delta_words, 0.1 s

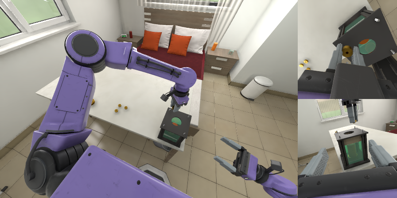R 330 500 115, -77 -4 63, 63 0 77, 94. L 143 466 320, 0 100 0, 30 0 -96, 25. Base. Camera 688, 0 77 63, 100 0 0

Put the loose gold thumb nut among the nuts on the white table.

R right 0 L left 27 away 10 ccw 10 close 5 B500500500
